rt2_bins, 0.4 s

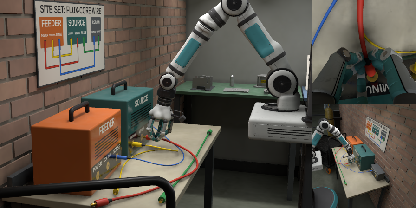R 561 21 853, 20 0 -98, 91 37 19, 16, tips 0 -10 144, 17 0 145, 17 16 143, -13 6 145, -4 -1 140. Base. Camera 58 1760 1359, 27 -94 -20, -96 -28 1

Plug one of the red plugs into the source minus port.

0 132 128 126 128 128 128 230 128 128 128 128 128 128 128 128 128 128 128 128 128 128 128 128 128 128
